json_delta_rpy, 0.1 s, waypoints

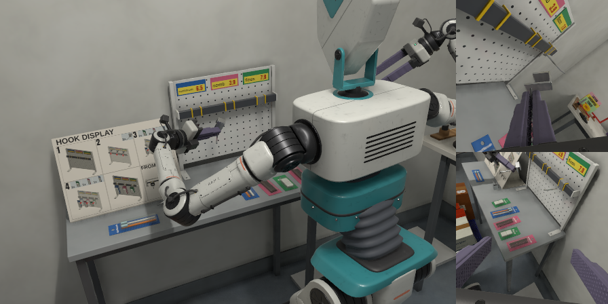R 288 -336 397, 53 58 -63, 76 -65 3, 128. L 560 176 226, 30 -93 -20, -48 -33 81, 4. Base. Camera -649 733 804, 80 -40 -45, -47 -88 -6

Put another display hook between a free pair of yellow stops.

{"right": {"position": {"x": 0.1, "y": 0.2, "z": 0.1}}, "left": {"position": {"x": 8.2, "y": -27.1, "z": 20.0}, "rotation": {"roll": -4.1, "pitch": 6.3, "yaw": 4.8}, "grip": 0.00}}
